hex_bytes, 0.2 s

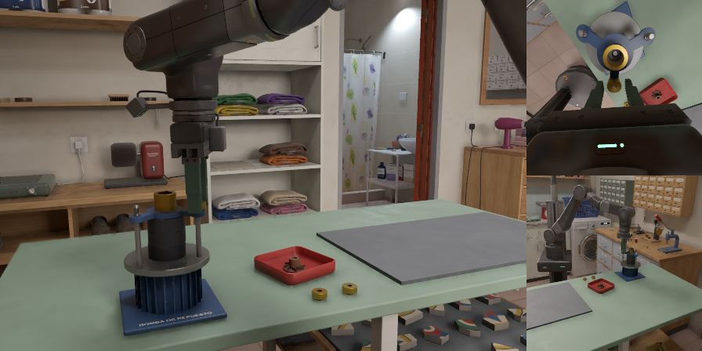R -102 142 661, 1 100 1, 5 -1 100, 39. Camera 318, 0 16 99, 100 1 0

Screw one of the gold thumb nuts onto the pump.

7FF7FC8018027FC7A2A65
